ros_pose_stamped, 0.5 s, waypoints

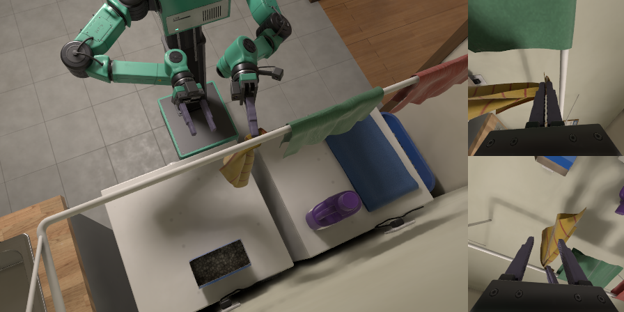R 562 -155 1345, 100 -1 -2, 0 95 -32, 50. L 687 -71 1508, 96 -29 3, -3 0 100, 3. Camera 948 -281 2245, -29 18 -94, 40 92 6
right_pose: {position: {x: 0.5622, y: -0.1545, z: 1.3446}, orientation: {x: -0.111, y: 0.706, z: -0.117, w: 0.689}}
right_gripper: {position: 0.0503}
left_pose: {position: {x: 0.6866, y: -0.0715, z: 1.5079}, orientation: {x: 0.559, y: 0.414, z: 0.430, w: 0.575}}
left_gripper: {position: 0.0027}

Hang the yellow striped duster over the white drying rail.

right_pose: {position: {x: 0.5613, y: -0.0429, z: 1.3136}, orientation: {x: 0.072, y: 0.705, z: -0.072, w: 0.702}}
left_pose: {position: {x: 0.6872, y: -0.0691, z: 1.5078}, orientation: {x: 0.559, y: 0.414, z: 0.430, w: 0.576}}
left_gripper: {position: 0.0000}
